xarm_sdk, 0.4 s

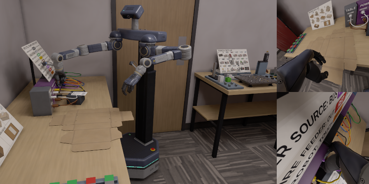R 640 -215 124, 21 36 -91, -47 -78 -42, 10, tips 14 34 124, 25 59 125, 7 59 126, -10 43 56, -22 42 51. L 381 333 172, 2 -21 -98, -100 -9 0, 28, tips 15 -26 124, 24 -68 125, 6 -69 125, -10 -40 66, -21 -39 60. Base. Camera 1222 1361 667, -63 -69 -35, -74 67 2
right.set_servo_cartesian([640.4, -215.4, 123.5, -155.4, 0.3, -30.7])
right.set_gripper_position(84)
right.move_thumb(14.4, 34.4, 123.9)
right.move_index(24.6, 58.9, 125.2)
right.move_middle(7.0, 58.9, 125.8)
right.move_ring(-9.7, 42.6, 55.8)
right.move_little(-22.0, 41.7, 51.1)
left.set_servo_cartesian([381.1, 332.8, 172.1, 180.0, -11.9, -85.0])
left.set_gripper_position(249)
left.move_thumb(14.7, -25.5, 124.0)
left.move_index(23.8, -68.5, 125.0)
left.move_middle(6.2, -68.9, 125.0)
left.move_ring(-9.7, -40.0, 66.2)
left.move_little(-21.5, -38.8, 59.9)
base.move(0.0, 0.0, 0.0)

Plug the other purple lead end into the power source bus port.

right.set_servo_cartesian([649.2, -217.0, 125.2, -155.1, -0.4, -30.7])
right.set_gripper_position(0)
right.move_thumb(19.1, 64.6, 110.2)
right.move_index(21.4, 43.7, 119.1)
right.move_middle(4.9, 42.9, 117.7)
right.move_ring(-9.9, 42.0, 56.4)
right.move_little(-21.4, 40.9, 51.8)
left.set_servo_cartesian([381.8, 332.4, 171.9, 179.9, -11.9, -85.0])
left.set_gripper_position(251)
left.move_thumb(14.8, -25.3, 124.1)
left.move_index(23.8, -68.1, 125.0)
left.move_middle(6.2, -68.2, 124.9)
left.move_ring(-9.8, -40.0, 65.7)
left.move_little(-21.3, -38.8, 60.0)
base.move(0.2, -0.1, 0.0)
